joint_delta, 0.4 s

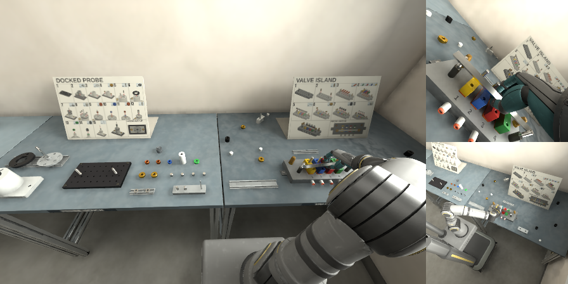R joints 50 9 -12 110 62 55 -101, 376 -297 69, 23 1 -97, 97 7 23, 0, tips 12 37 102, 18 46 104, 4 45 103. Torso joints 425. Base. Camera 21 156 551, 72 -2 -69, -3 -100 0

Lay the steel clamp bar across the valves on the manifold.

R506520499476495533483500t500499500i500501500m500501500 B500500500
